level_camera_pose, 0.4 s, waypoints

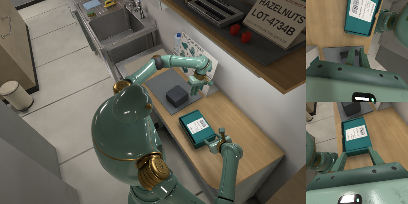R 156 1056 563, -27 64 72, 93 -3 37, 66. L 95 1007 852, -28 94 -20, -87 -34 -36, 14. Base. Camera 1212, -12 77 63, 99 16 0
R539764391473564572593497537066 L524752463472594480413466464014 B500500500

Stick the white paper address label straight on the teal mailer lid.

done
